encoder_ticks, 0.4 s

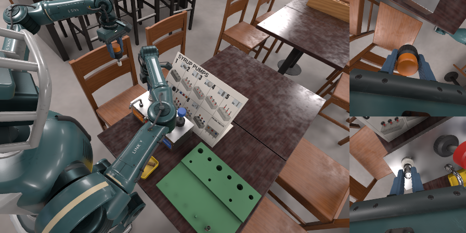R joints 93 -11 -91 49 -87 91 -105, 518 99 175, 0 0 -100, -26 -96 0, 16. L joints 117 52 -101 90 -71 98 139, 481 283 305, 1 -5 -100, -98 -18 0, 44. Torso joints 340. Base. Camera 122 -376 850, 45 35 -82, 69 -72 7
3103,1923,1013,2605,1056,3080,855,16,3378,2637,897,3074,1235,3163,3630,44,340,0,0,2048

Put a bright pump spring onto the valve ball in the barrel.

3097,1922,1011,2598,1055,3076,849,9,3378,2637,897,3074,1235,3163,3631,33,340,0,0,2048
